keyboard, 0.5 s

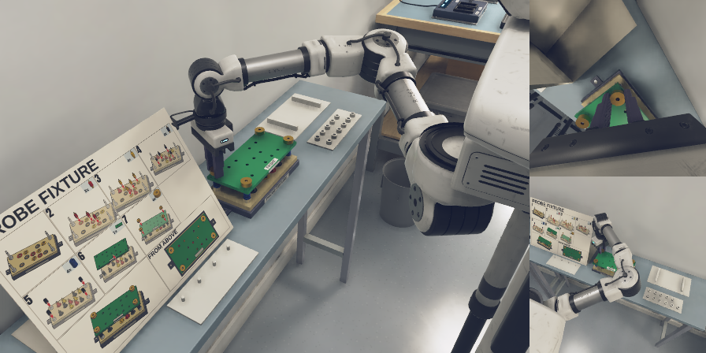R -121 624 832, 0 100 0, -55 0 83, 23. Base. Camera 710, -1 61 79, 100 1 0

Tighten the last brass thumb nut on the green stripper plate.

> e4 z12
